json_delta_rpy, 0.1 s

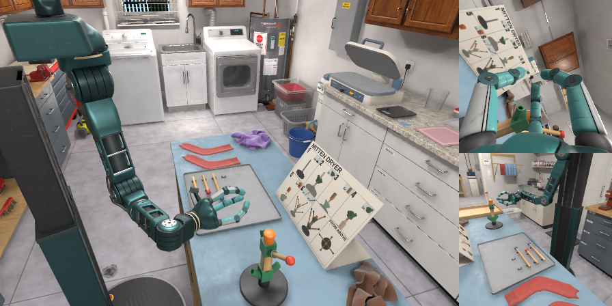R 381 -341 278, 98 -13 18, -21 -76 62, 29, tips 0 -29 153, 17 10 153, -17 10 153. Base. Camera 7 -872 834, 45 73 -52, 85 -52 1

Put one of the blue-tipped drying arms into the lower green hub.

{"arm": {"position": {"x": 4.2, "y": 11.2, "z": -2.5}, "rotation": {"roll": -3.6, "pitch": -0.1, "yaw": 1.9}}}
